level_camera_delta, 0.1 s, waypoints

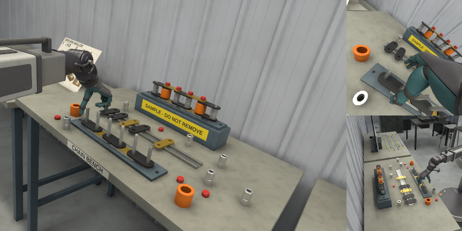R -233 366 893, -8 99 6, 58 0 81, 93, tips 15 -9 122, 24 103 119, 6 96 124, -9 33 83, -20 36 83. Base. Camera 1311, 7 35 94, 98 -21 0

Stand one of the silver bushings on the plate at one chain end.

R499497500500497499500t500501500i500500501m500505499r500498495l502497489 B500501500
